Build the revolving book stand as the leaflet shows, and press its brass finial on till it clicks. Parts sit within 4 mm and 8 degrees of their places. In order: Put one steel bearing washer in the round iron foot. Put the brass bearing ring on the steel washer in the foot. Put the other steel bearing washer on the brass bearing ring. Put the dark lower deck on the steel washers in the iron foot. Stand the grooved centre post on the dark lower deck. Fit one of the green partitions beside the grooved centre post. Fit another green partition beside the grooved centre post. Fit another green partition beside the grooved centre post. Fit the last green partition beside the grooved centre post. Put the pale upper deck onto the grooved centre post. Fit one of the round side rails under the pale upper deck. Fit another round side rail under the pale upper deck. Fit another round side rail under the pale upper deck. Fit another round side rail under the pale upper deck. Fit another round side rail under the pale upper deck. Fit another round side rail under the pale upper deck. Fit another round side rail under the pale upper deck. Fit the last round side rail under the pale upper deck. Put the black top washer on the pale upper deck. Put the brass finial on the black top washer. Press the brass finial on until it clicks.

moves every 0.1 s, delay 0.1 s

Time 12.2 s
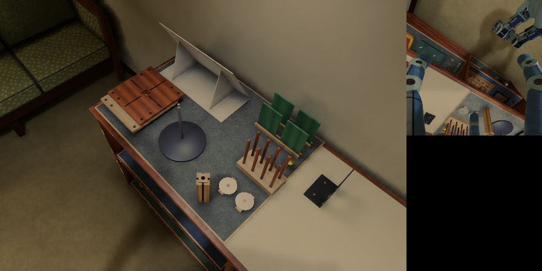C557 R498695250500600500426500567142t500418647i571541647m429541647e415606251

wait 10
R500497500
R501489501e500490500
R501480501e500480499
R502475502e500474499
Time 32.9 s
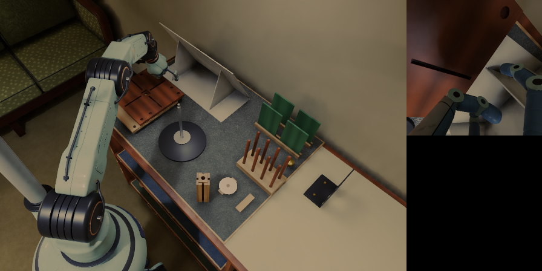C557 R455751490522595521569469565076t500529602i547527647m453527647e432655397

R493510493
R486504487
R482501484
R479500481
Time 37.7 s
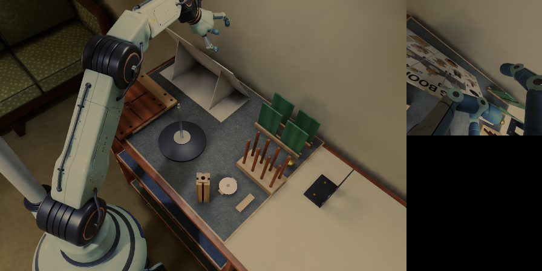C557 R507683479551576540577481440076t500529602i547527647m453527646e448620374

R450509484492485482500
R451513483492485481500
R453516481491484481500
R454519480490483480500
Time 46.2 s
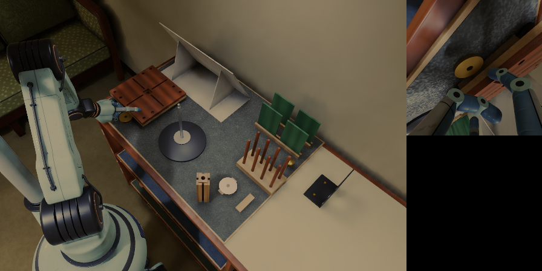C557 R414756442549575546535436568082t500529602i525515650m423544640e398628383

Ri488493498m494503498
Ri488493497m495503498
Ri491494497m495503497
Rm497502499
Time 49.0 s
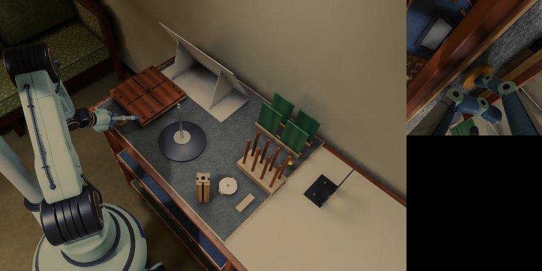C557 R410762436549574546535435568079t500529602i508503646m410552634e393632384

Ri503495500
Ri503497501
R500499501t500489512i508504495m521488511
R499487502t500463527i518512485m562464505
R498474505499498500500t500453528i520514483m564463499
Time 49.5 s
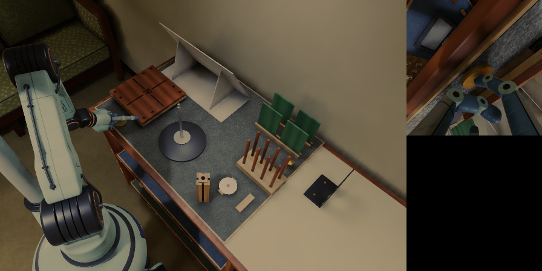C557 R410762436549574546535435568075t500527605i510504645m414550637e393632384

R495471512495489499500t500465516i509507490
R493476518490480499500t500479507i500501499m518489490
R492481521487475499500t500490503
R491484519487473498500t500495500i497498502
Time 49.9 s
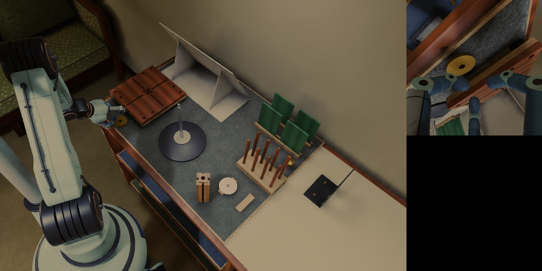C557 R407751441542577547523441577034t500481632i524514630m476514636e398623379

R490486517487472498500
R488489513486472499500t500500499
R486494507486472499500
R484500500486472499500
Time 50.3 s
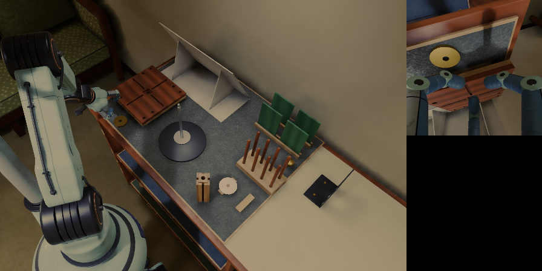C557 R402745448523587544482460590032t500476632i521512632m479512633e404617376

R485505493486472499500
R487508489487472499500
R490510486487472499500
R492513485486472498500
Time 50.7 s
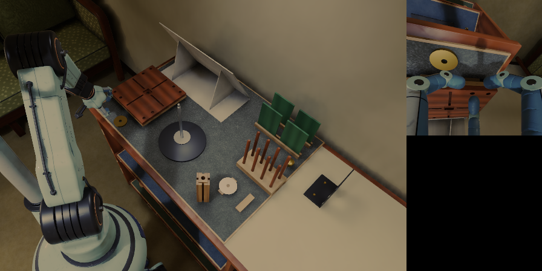C557 R396747446510594534450475583032t500476633i521512632m479512633e406617376

R497514487486472499500
R504515489486472499500
R514513494486473499500
R521510500487474499500
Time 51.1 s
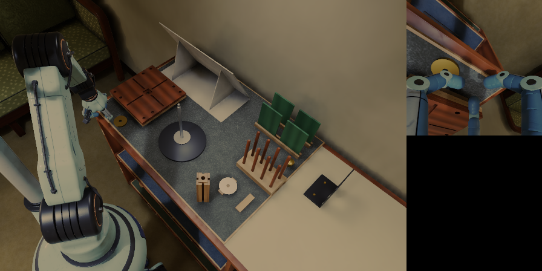C557 R394753440502599517420491559032t500476633i521512632m479512633e408620379

R521506505490478500500
R517503505492484500500
R510502503495491499500
hold
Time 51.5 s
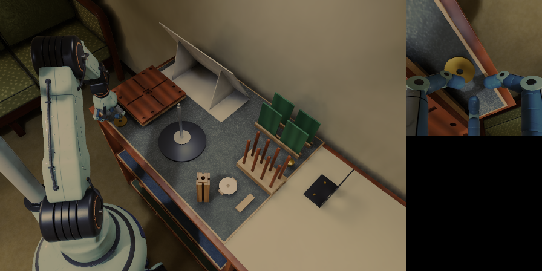C557 R403756440499600501405499531032t500476633i521512632m479512633e413626384

hold
hold
R502511500
R502521501
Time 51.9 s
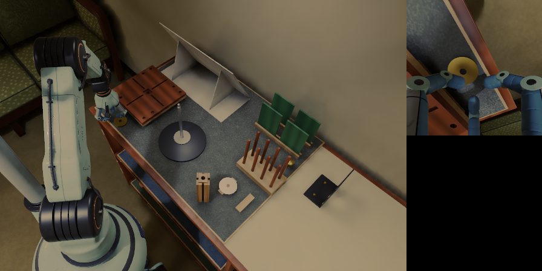C557 R403756440500600500404500529032t500476633i521512632m479512633e413627385

R502521501
R501516500
R500508500
hold
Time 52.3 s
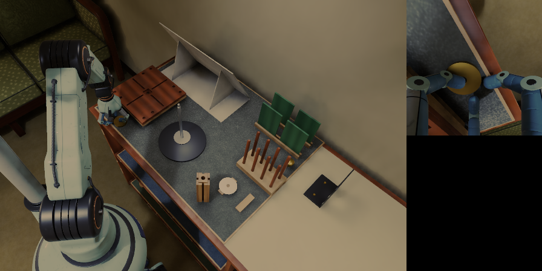C557 R404764441500600500404500529032t500476633i521512632m479512633e413632388

hold
Rt500504501i496498500m505498500
hold
Ri496498500m505497500
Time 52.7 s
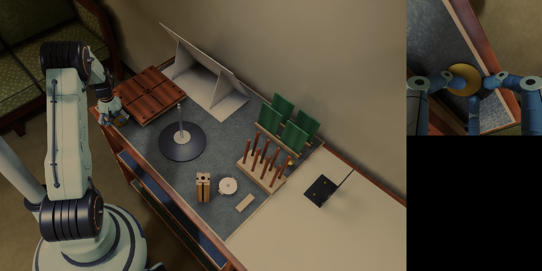C557 R404765441500600500404500529026t500479632i518511632m482510633e413632388

Rt500498500i496497500m505497499
Rt500498500i500499500m505497499
Rt500499500i499499499m501499499
Rt500503499i497498497m503498497
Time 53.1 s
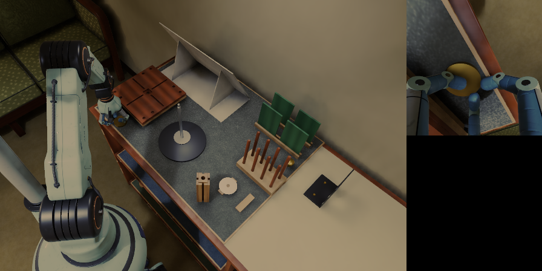C557 R404765441500600500404500529023t500478632i517509633m485509633e413633388

Rt500506498i493496496m506496495
Rt500507497i492495495m508495494
Rm508494494
R500501500i495494496
Rt500505497i498494497m506494495
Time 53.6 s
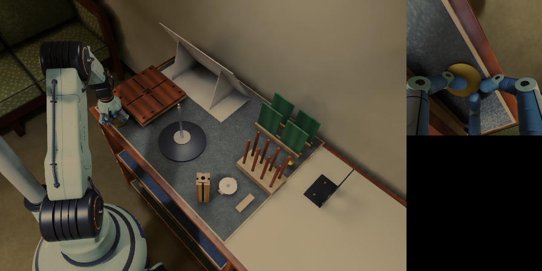C557 R404765441500600500404500529021t500479632i513510631m486509632e413633388

Rt500506498i497493497m507493495
Rt500506497i496493496m507493494
hold
Rt500507497i496493496
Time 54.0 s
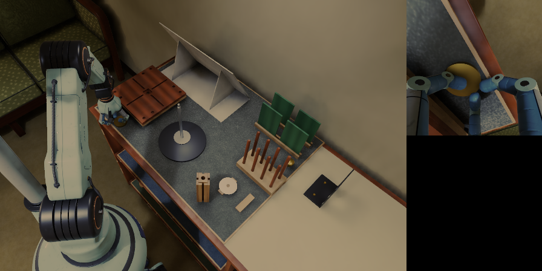C557 R404765441500600500404500529021t500478632i514510631m486509632e413633388

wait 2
R500496500
R501491500i497493497m506492495
R501485500t500506496i498494497m503493496
R502481497t500507495i499496498m502494497
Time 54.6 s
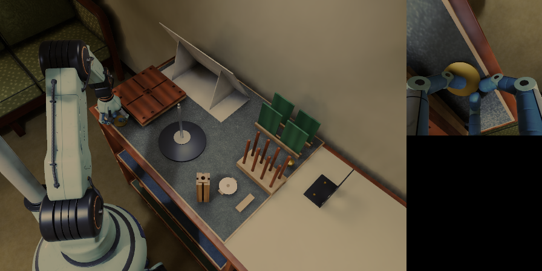C557 R404762441500600500404500529019t500477634i514507631m488508631e414630387

R510482485i499497499m501494498
R519487472t500509494
R526492463i498496499m502494498
R529495459m501494498
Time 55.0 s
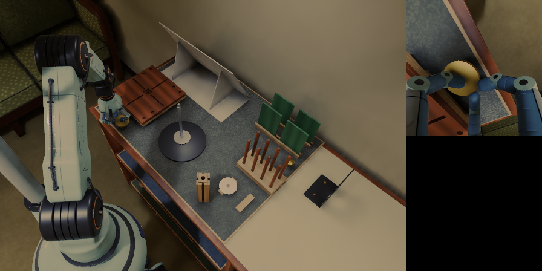C557 R409756434500600500404500529019t500477634i514507631m488507631e416623382

R532496456t500510493
R532496457
R535496459
R538495462
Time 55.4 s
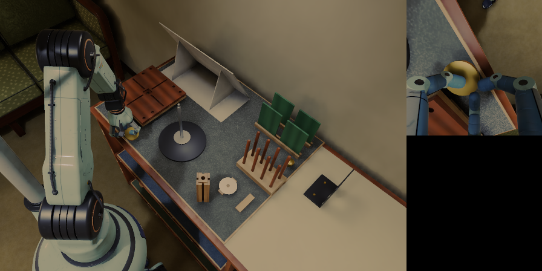C557 R422754416500600500404500529019t500477634i514507631m488507631e424614375

R541494467
R544493470
R546492474
R548491478i499496499m500494499
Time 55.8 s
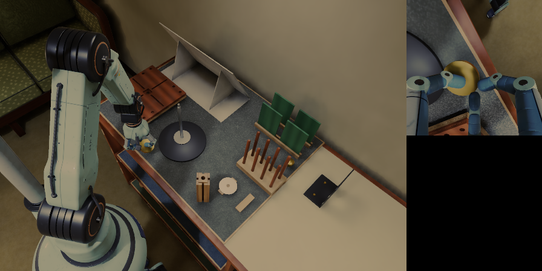C557 R442751400499600500404499529019t500477634i514507631m488507631e438608365

R550490482
R551490485
R552490488499502499500
R552490490500505499500
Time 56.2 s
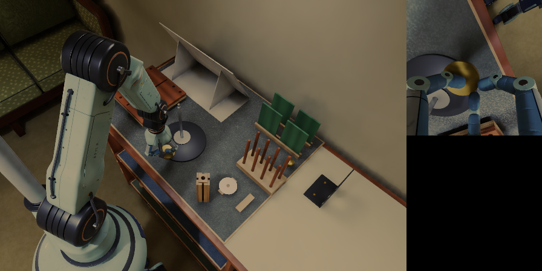C557 R464747392499600500404499530020t500477634i514507632m487507632e449606357

R553490491500511499500
R553490491499517499500
R553492489499521499500
R552495485500522499500
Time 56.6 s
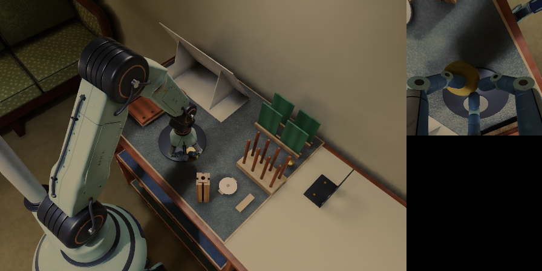C557 R487743388499600500412499547020t500477634i514507632m487507632e459607351

R550498481500521499500
R548502477499519500500
R546506473499512500500
R544509469500506499500
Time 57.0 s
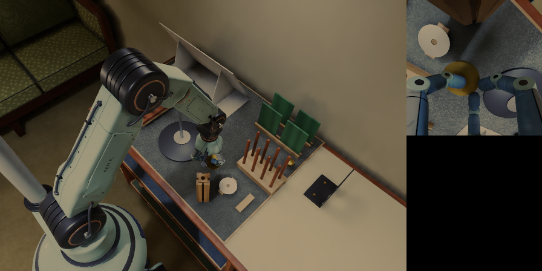C557 R508743379499600500429499571020t500477634i514507632m487507632e470611346

R539512466
R534516463
R530519462
R526520461
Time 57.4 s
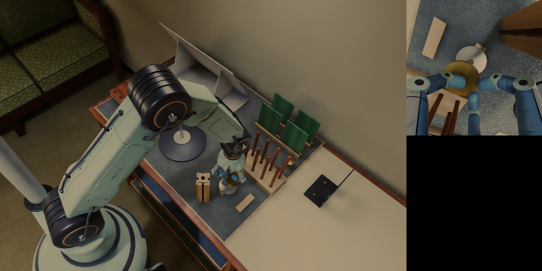C557 R523748366499600501432499573020t500477634i514507632m487507632e478615342

R520517467
R513513476
R506507487
hold
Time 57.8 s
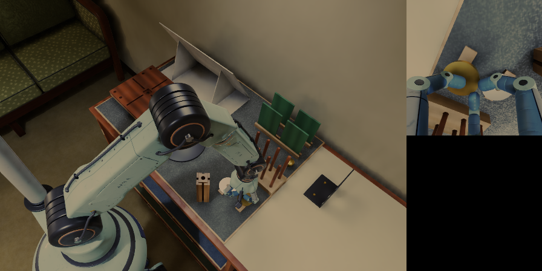C557 R533756351499600501431499573020t500477634i514507632m487507632e487621335

R500500500
hold
R500501500
R500505501
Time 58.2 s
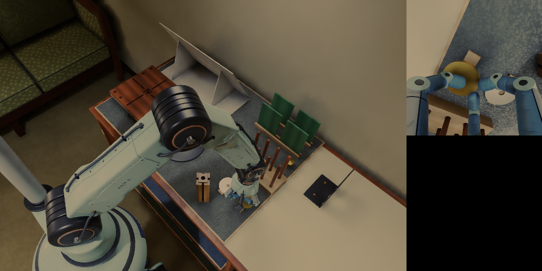C557 R533757351500600500431500573020t500477634i514507632m487507632e487621335

R499511502
R499512502
R500509501
R500504500
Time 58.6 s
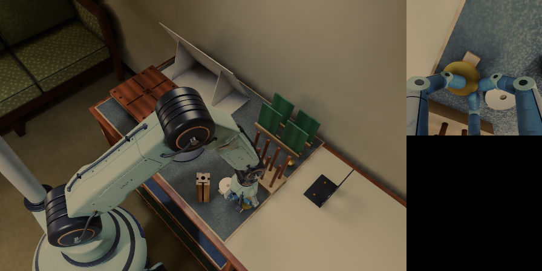C557 R533761351500600500431500573020t500477634i514507632m487507632e489623336

hold
hold
hold
R500500500t500505497i500498499m501497499
Rt500500501i499500500m501500500
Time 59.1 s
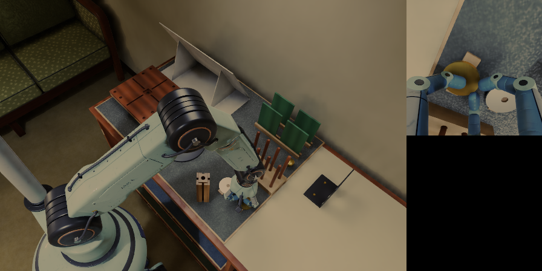C557 R533762351500600500431500573020t500477633i514507632m487508633e490624337

Rt500498500i502501500m498501500
Rt500495500i504502500m496502500
Rt500496499i506504500m493504500
Rt500500499
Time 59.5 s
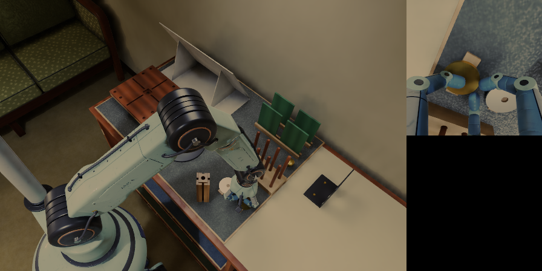C557 R533762351500600500431500573026t500474633i516509632m484509633e490624337

hold
Rt500502500i502501501
R500499500
R500498500t500501500
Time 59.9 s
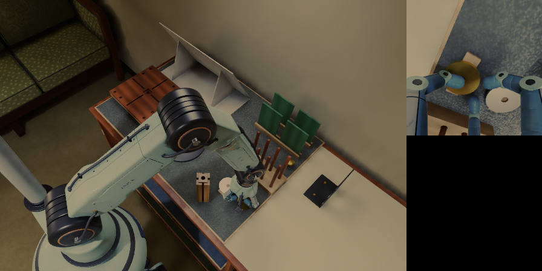C557 R533762351500600500431500573032t500475633i520511632m480512633e490624337

R500498500
hold
hold
R500488499501502501500
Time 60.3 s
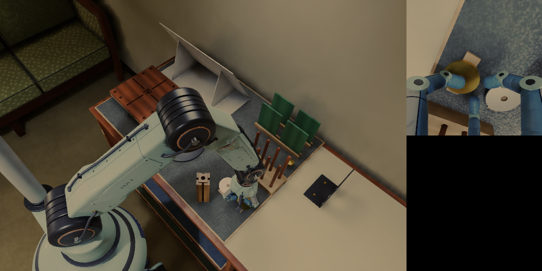C557 R533761351500600500431500573032t500476633i521511633m480512633e489624336

R499478497504506501500
R497480493510514502500
R495488489515521505500
R497492488517525506500
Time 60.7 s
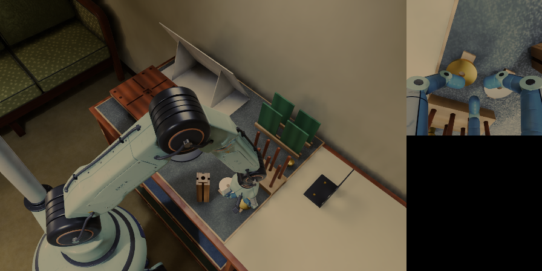C557 R531753349498599514447487584032t500476633i521511633m480512633e487618329

R498493488517526505500
R500495489517526505500
R503497489518525505500
R506501489518525505500
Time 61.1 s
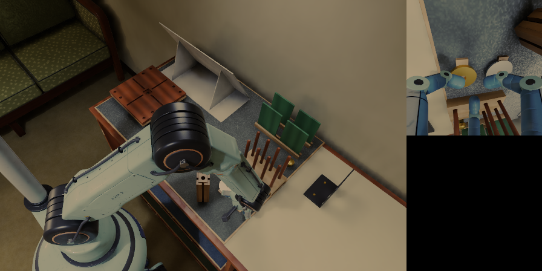C557 R531751345500594535479465591032t500476633i521511633m480512633e488616321

R509503489517525504500
R509504491514521504500
R508504494510514503500
R505502497506508501500
